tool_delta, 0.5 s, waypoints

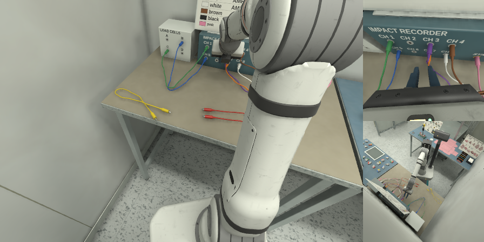R 183 386 676, 13 80 59, 98 0 -20, 22. Base. Head -10 49. Camera 475, 0 76 65, 100 0 0

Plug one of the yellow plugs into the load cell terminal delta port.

R471456463540495446500 B500500500
